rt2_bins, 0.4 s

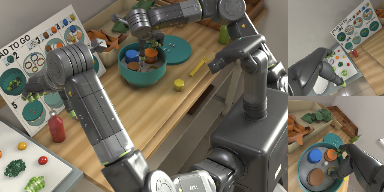R 552 -108 143, 1 0 -100, 15 -99 0, 61, tips 15 8 124, 24 85 126, 7 85 125, -10 40 66, -21 39 59. L 470 398 334, 0 0 -100, -100 0 0, 96, tips 15 12 123, 21 -106 124, 4 -106 125, -13 -107 122, -28 -104 102. Base. Camera -46 742 962, 41 -57 -71, -80 -60 2

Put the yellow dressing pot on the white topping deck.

0 53 117 125 128 129 177 92 128 128 128 128 128 128 128 128 128 128 128 128 128 128 128 128 128 128 128 128 128 0 128 128 128 128 128 128 128 128 128 128 128 128 128 128 128 128 128 128
